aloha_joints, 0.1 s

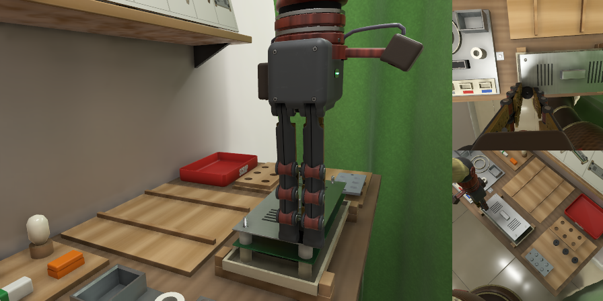R joints 6 17 37 92 0 35 33, 569 -51 906, -1 0 -100, -63 -78 1, 24. Torso joints 255. Camera 705 249 1056, -16 -96 -22, -98 18 -3
[0.097, 0.289, 0.644, 1.598, 0.001, 0.616, 0.577, 0.18, 0.255]

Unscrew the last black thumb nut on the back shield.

[0.099, 0.288, 0.646, 1.599, 0.005, 0.611, 0.014, 0.13, 0.255]
